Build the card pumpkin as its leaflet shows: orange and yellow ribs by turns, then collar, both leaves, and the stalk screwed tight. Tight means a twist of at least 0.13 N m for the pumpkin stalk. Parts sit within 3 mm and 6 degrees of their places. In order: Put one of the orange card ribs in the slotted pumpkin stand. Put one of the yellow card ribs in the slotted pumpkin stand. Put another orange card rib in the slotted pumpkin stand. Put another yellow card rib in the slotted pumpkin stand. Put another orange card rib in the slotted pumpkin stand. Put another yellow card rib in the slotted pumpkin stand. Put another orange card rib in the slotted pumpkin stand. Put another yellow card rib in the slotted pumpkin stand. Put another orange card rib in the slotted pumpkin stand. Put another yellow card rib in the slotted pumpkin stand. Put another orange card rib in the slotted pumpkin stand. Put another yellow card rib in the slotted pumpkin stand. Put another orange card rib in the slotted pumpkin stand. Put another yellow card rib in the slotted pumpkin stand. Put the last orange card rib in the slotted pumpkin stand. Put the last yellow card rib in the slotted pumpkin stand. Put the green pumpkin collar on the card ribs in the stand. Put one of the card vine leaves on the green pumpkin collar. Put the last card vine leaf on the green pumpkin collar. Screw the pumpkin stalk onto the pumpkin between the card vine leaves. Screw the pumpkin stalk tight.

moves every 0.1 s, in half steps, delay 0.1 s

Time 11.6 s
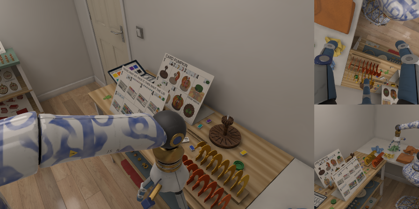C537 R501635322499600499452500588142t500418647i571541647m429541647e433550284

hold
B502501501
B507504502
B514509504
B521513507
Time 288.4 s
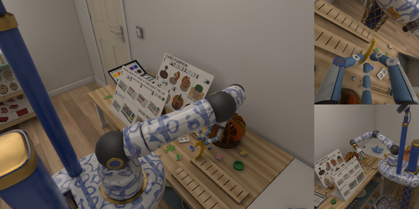C537 R542678412442570457440499580019t500483647i515509646m485509647e541601373

R500514497
R501508498
hold
hold
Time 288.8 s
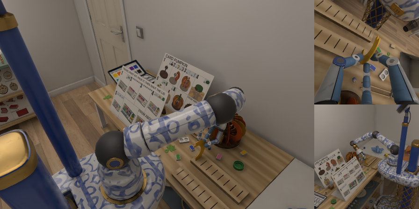C537 R543681411443570457440500580019t500483647i515509646m485509647e542602373

hold
Rt500505500i496498500m504498500
hold
Rt500505500i496498500m504498500
Rt500505500i496497500m505497500
Rt500505500i496497500
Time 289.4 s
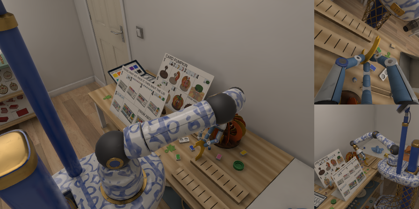C537 R543681411443570457440499580011t500487647i512507647m488507647e542602373

Rt500505500i496497500m505497500
Rt500500499i495497500m501499500
R498500499t500499499i495496499
Rt500503498i498498498m503498498
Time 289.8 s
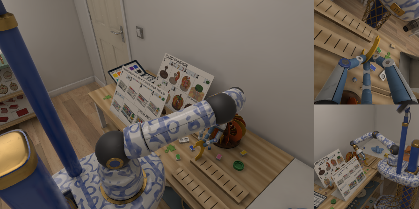C537 R543681411443570457440499580005t500490648i509506648m491506648e542602373

Rt500516493i485491489m517490489
Rt500526485i473484476m529483476
Rt500532478i466479465m535479466
Rt500530478
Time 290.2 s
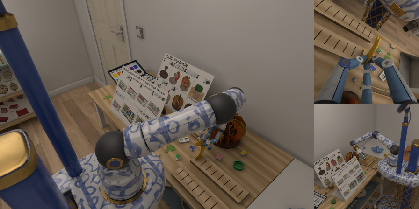C537 R542681411443570457440500580000t500492646i505505646m494505646e542602373

R500496500i468479467
R498490499
R498478499
R499464502
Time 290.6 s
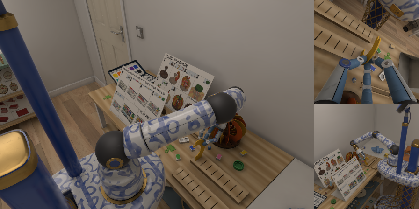C537 R542680411443570457440500580000t500493646i505505645m495505646e542602373

R499448502
R498430499i472480470m530479468
R501418498e491460486
R504410501e490462490
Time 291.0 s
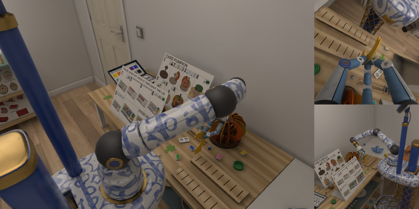C537 R542667411443570458440500580000t500493646i501505644m497505645e540594371

R507406500499502502500e485458494
R506406499499508502500e476448502
R510422500500518503500e480458500
R517448500499528502500e493482493
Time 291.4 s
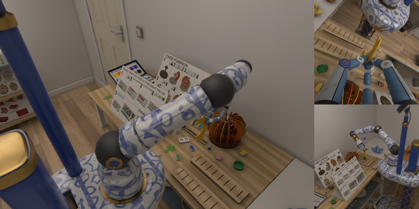C537 R543646411441571460444499583000t500493646i501505644m497505645e536584370

R523470502499532502500e502500487
R526484504500534500500
R526492504500536500500
R525496503500536500500
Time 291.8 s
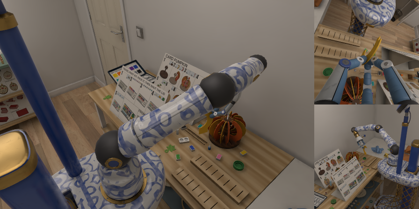C537 R548640412433570476466499594000t500493646i501505644m497505645e536582367

R525500503500534500500
R526500504500534500500
R525498503500534500500
R523498502500536500500
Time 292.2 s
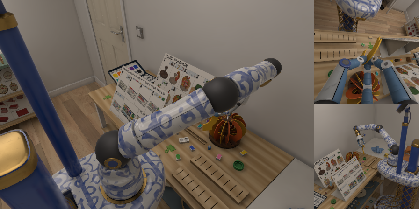C537 R554640414429570494492500600000t500493646i501505644m497505645e537583364

R522498501500536500500
R523498502501534498500
R523496502501534498500
R522496504502536501500
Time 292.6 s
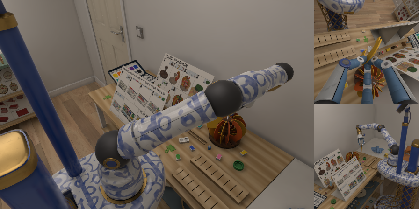C537 R559640415430571513518500598000t500493646i501505644m497505645e538583359

R523496502502536501500
R525496503500534500500
R524496505501534498500
R523498502501536498500
